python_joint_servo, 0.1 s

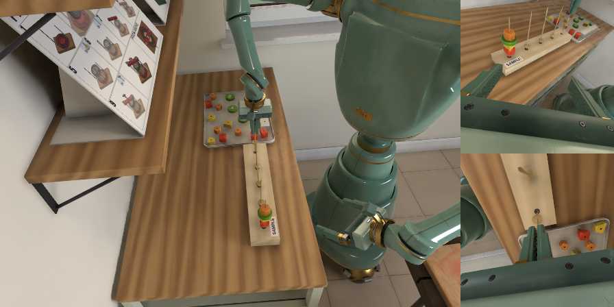R joints -65 142 28 114 98 -46 30, 388 -261 908, 0 0 -100, 79 -61 0, 3. L joints 32 34 -27 78 128 -89 -55, 487 162 939, 5 -89 -45, -100 -5 0, 110. Torso joints 396. Camera 986 400 1719, -41 -56 -72, -77 64 -6
right.servo_j([-1.139, 2.486, 0.497, 1.994, 1.702, -0.799, 0.517])
right.gripper.move(0.003)
left.servo_j([0.551, 0.589, -0.479, 1.361, 2.235, -1.546, -0.954])
left.gripper.move(0.110)
torso.move(0.396)

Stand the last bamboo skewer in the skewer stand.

right.servo_j([-1.109, 2.507, 0.467, 2.007, 1.708, -0.771, 0.517])
right.gripper.move(0.000)
left.servo_j([0.556, 0.595, -0.481, 1.372, 2.238, -1.544, -0.946])
torso.move(0.391)
